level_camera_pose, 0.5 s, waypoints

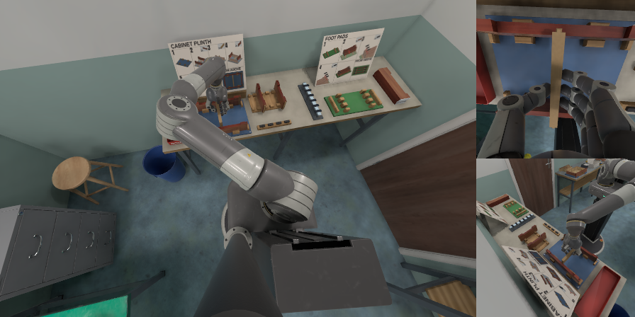R -120 783 639, -5 100 0, 98 5 20, 12, tips 0 -18 175, 30 17 178, 0 17 178, -30 17 178. Base. Camera 904, 0 93 37, 100 0 0
R470696410495600500598505520012t500500500i500500500m500500500r500500500 B500500500

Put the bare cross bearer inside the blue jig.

R470699410494600499598506520000t500523490i500483493m500486494r500484494
